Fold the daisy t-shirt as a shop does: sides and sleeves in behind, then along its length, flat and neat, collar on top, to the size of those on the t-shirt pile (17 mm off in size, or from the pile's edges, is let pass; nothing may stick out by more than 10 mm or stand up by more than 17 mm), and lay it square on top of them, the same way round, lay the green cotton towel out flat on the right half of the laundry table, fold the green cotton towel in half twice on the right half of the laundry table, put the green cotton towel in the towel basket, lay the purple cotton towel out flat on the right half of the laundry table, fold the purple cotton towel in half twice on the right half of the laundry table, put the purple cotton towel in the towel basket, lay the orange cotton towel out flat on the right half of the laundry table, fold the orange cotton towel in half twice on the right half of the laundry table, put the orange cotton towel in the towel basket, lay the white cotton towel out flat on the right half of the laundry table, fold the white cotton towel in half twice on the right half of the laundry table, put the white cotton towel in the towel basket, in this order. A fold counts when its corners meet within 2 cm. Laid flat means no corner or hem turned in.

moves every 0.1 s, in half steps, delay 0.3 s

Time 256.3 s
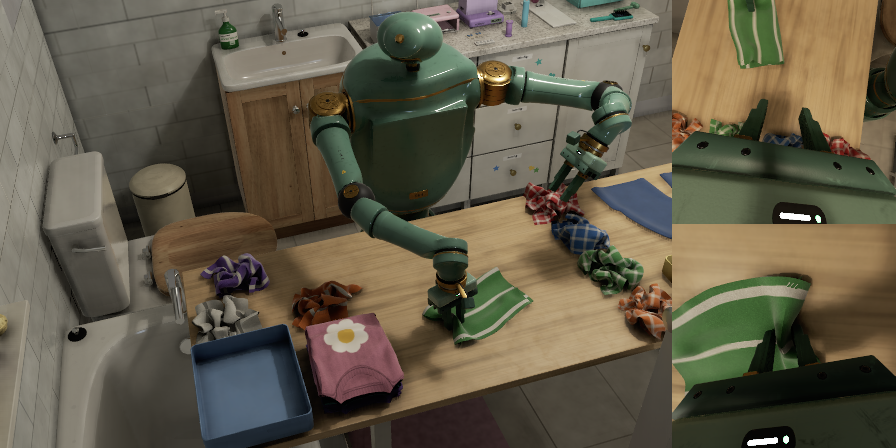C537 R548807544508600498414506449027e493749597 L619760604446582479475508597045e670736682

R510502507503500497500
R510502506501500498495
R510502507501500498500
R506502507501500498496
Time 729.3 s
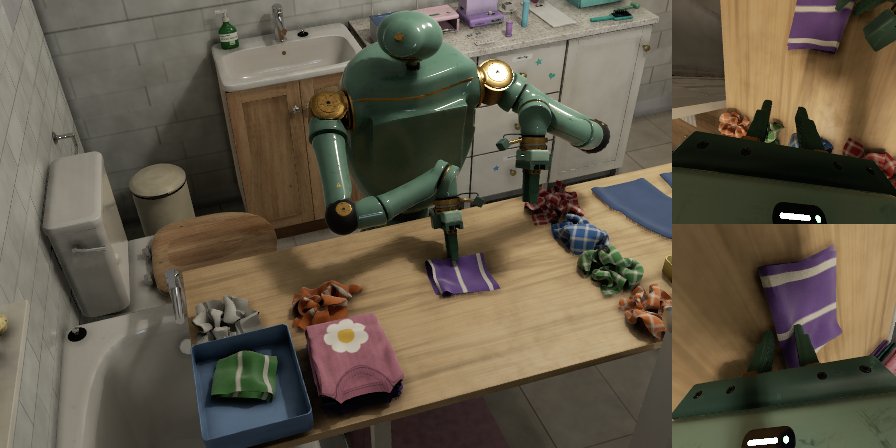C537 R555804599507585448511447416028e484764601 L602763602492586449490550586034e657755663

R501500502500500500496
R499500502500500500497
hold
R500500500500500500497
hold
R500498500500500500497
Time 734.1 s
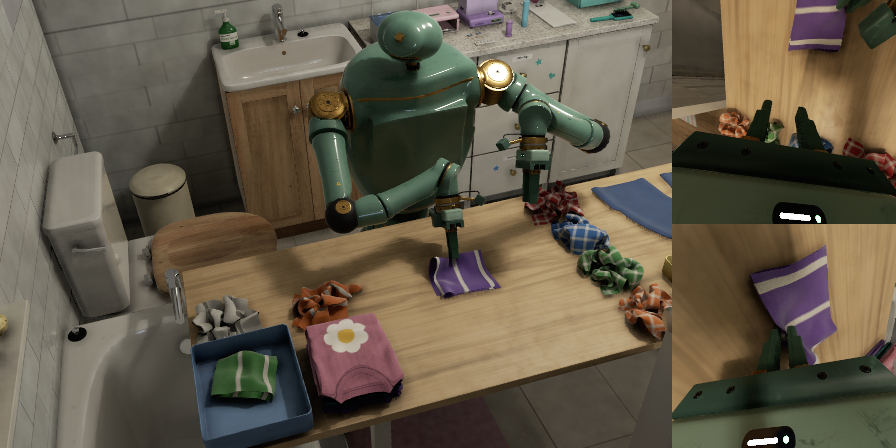C537 R555801598507585448511448416012e484762600 L602763602492586449490550586034e657755663

R501468487
R502468485504500501500
R503468482504500501500
R501470483504500501500
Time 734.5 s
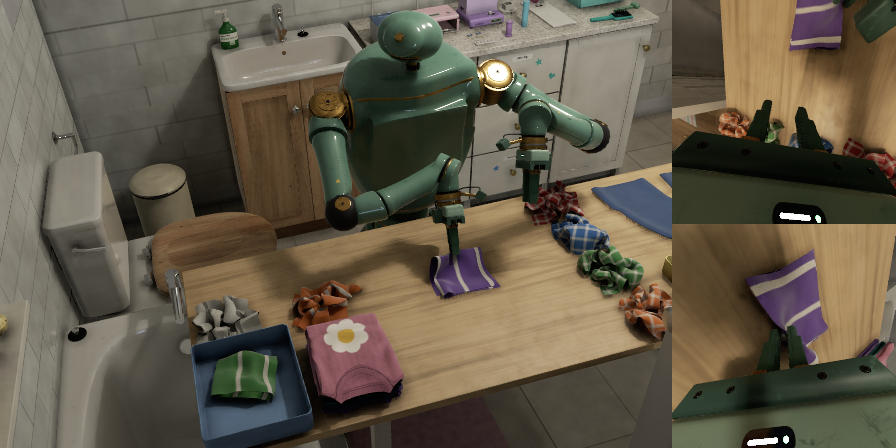C537 R555796596507586449511449415012e484759599 L602763602492586449490550586034e657755663

R501472481
R503472481502500499500
R502476485504500499500
R501482487
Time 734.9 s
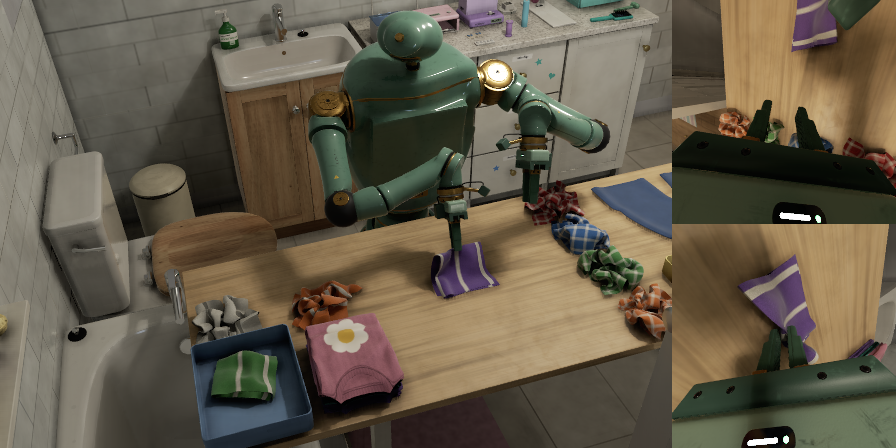C537 R556790593506588452511452413012e484754597 L602763602492586449490550586034e657755663

hold
hold
hold
hold
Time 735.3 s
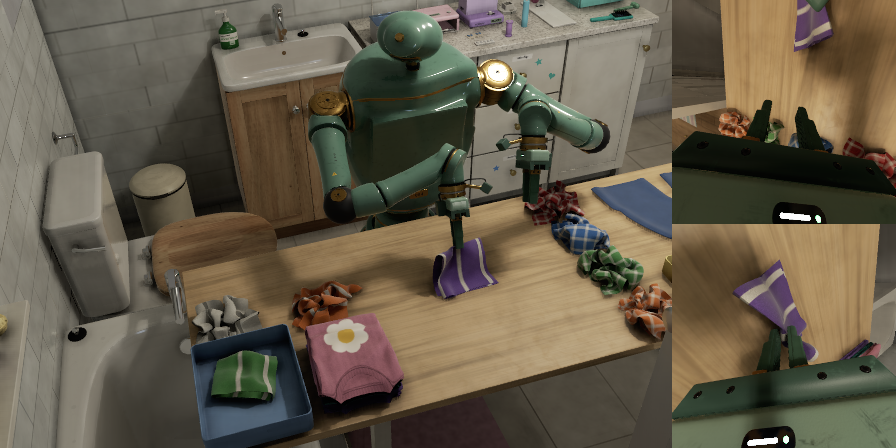C537 R556785589507588454511453412012e484751596 L602763602492586449490550586034e657755663

R500488494
R502474485
R499464475501500502500
R496458472e496480495
R493452469500498500500
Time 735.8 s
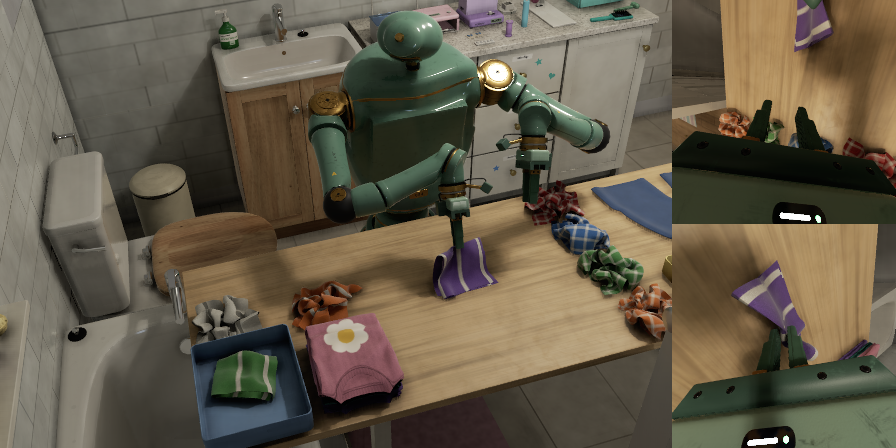C537 R556784588507588454511453412012e484750596 L602763602492586449490550586034e657755663

R489452470
R486452471
R483452469
R471452464498498501500
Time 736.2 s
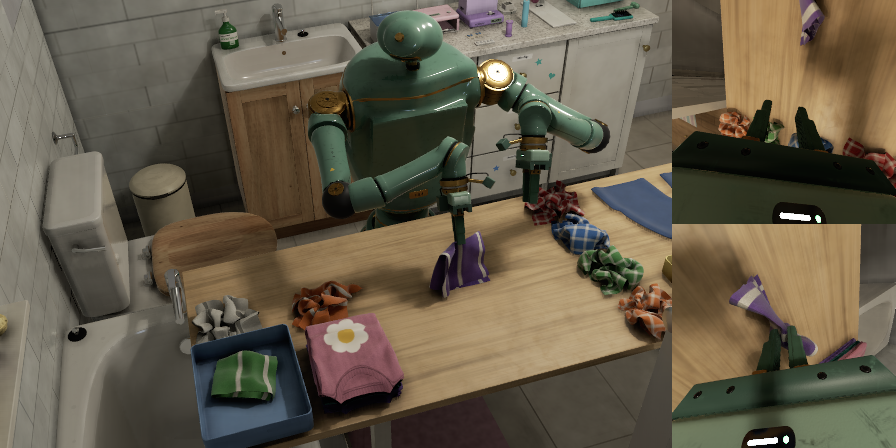C537 R556775582506589454512454412012e483746595 L602763602492586449490550586034e657755663

R460454461496498499500
R446458461496498499500e452492499
R436462466496498499500e444496501
R431468469e439498505
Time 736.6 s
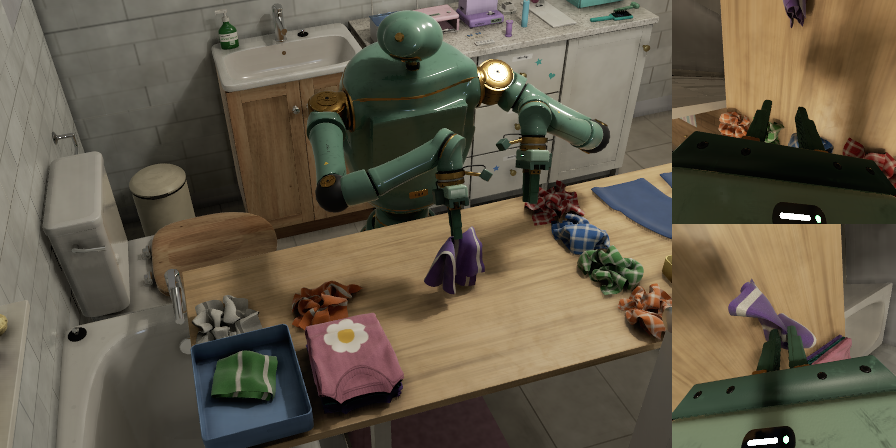C537 R551765575507588454513453413012e479739593 L602763602492586449490550586034e657755663

R429472470496500501500
R429476468496500501500
R428480466
R428482466498498499500
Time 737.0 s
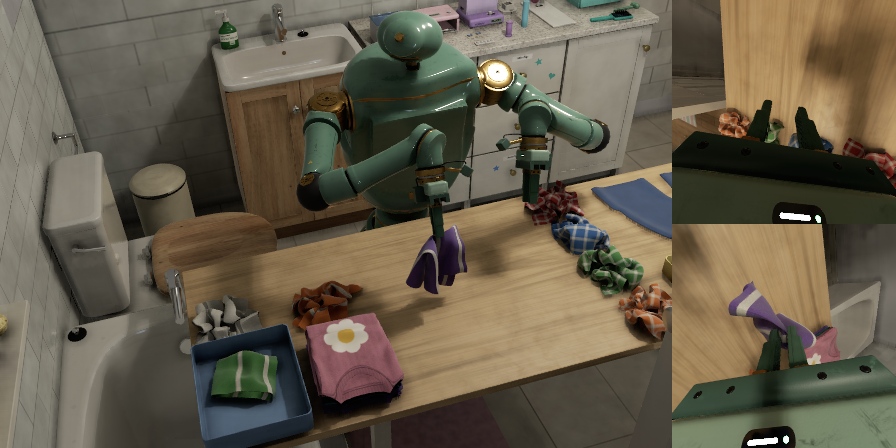C537 R539757568508587451514451414012e467738594 L602763602492586449490550586034e657755663

R429482468496498499500e447518517
R426484465e453520519
R427484460496500501500e456518521
R424484459494500500500e456518523
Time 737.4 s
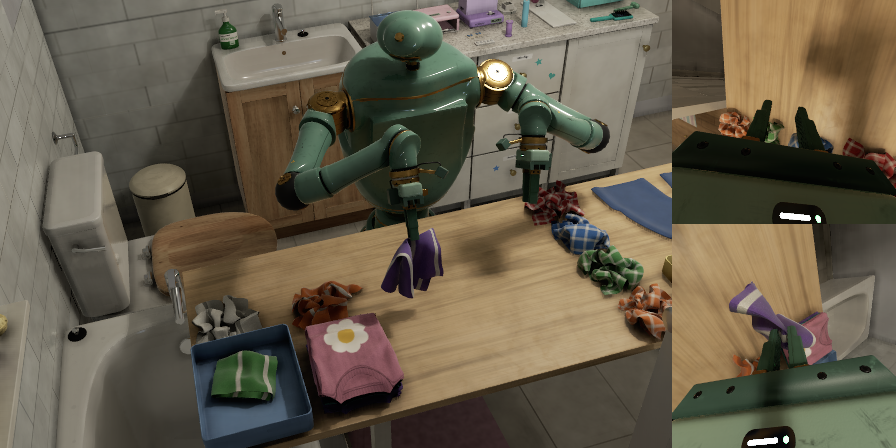C537 R523753561509586450515449415012e454739597 L602763602492586449490550586034e657755663

R422484459494500500500e456520523
R422482458491498498500
R422480458491498498500
R422482458491500498500
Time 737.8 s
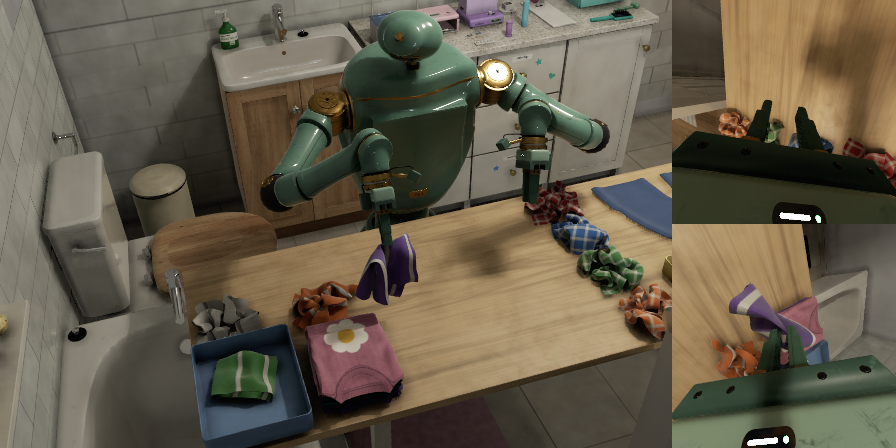C537 R507749553510584447515446417012e444743601 L602763602492586449490550586034e657755663

R419488456492500500500
R421496456492500500500e477520521
R421498456491500498497e481522520
R427500454491500498500e486520516
